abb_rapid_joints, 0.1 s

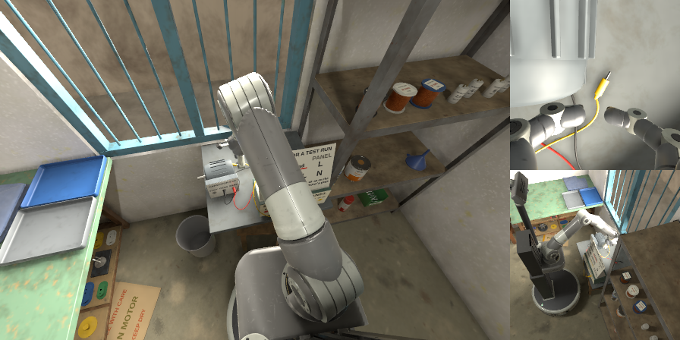R joints -23 53 -16 90 18 45 -32, 664 148 50, 4 11 -99, 99 16 6, 21, tips 0 -24 158, 30 125 156, 0 21 160, -30 125 156. Torso joints 756. Base. Camera 13 147 870, 58 -8 -81, -13 -99 0
MoveAbsJ [-22.6,52.6,-16.0,89.9,18.4,45.1,-31.7], vmax, fine, tool0;
g_MoveTo 21.5;
Set_thumb [0.0,-23.5,157.8];
Set_index [30.3,125.1,156.3];
Set_middle [0.0,21.3,160.2];
Set_ring [-30.3,125.3,156.5];
Set_torso [755.5];
Set_base [0.0,0.0,0.0];

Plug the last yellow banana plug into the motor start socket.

MoveAbsJ [-22.2,55.7,-15.1,86.2,17.2,46.8,-32.9], vmax, fine, tool0;
Set_thumb [0.0,-23.8,157.9];
Set_index [30.3,125.0,156.4];
Set_middle [0.0,20.5,160.0];
Set_ring [-30.3,125.5,156.0];
